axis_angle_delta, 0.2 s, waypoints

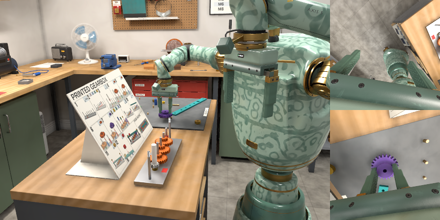R 324 -384 58, 0 0 -100, 76 -65 0, 34. L 486 305 295, 0 0 -100, 0 -100 0, 110. Base. Camera 932 771 490, -44 -84 -31, -88 47 -3

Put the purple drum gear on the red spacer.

right position: 0.0 0.1 0.6; gripper: 2.4
left position: 0.0 0.0 0.0
base: 0.0 0.0 0.0
